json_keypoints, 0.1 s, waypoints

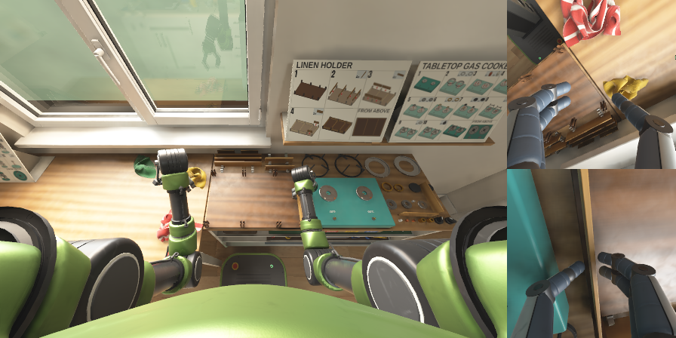R 465 -251 823, 0 13 -99, 0 99 13, 19, tips 0 -19 145, 12 18 146, -12 18 147. L 435 296 1048, 0 1 -100, 65 76 1, 60, tips 0 39 145, 12 -38 146, -12 -38 146. Base. Head 0 58. Camera 102 0 1689, 53 0 -85, 0 -100 0
{"right": {"points": [465.5, -266.7, 942.0, 465.1, -270.2, 820.4, 465.3, -231.3, 825.6], "thumb": [0.0, -18.6, 145.3], "index": [11.5, 17.5, 146.5], "middle": [-11.5, 17.8, 146.7]}, "left": {"points": [434.9, 294.9, 1167.6, 460.7, 325.9, 1047.8, 409.3, 265.2, 1047.4], "thumb": [0.0, 38.6, 145.5], "index": [11.5, -38.1, 146.2], "middle": [-11.5, -38.1, 146.2]}, "base": [0.0, 0.0, 0.000], "head": [-0.001, 1.013]}

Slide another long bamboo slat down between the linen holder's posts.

{"right": {"points": [466.5, -267.1, 972.1, 465.9, -269.4, 850.5, 466.1, -230.1, 856.3], "thumb": [0.0, -18.5, 145.3], "index": [11.5, 18.5, 146.4], "middle": [-11.5, 18.0, 146.5]}, "left": {"points": [435.5, 294.7, 1167.4, 461.3, 326.1, 1047.6, 409.9, 264.6, 1047.2], "thumb": [0.0, 38.8, 145.2], "index": [11.5, -38.5, 146.3], "middle": [-11.5, -38.5, 146.3]}, "base": [0.3, -0.1, 0.000], "head": [0.002, 1.013]}
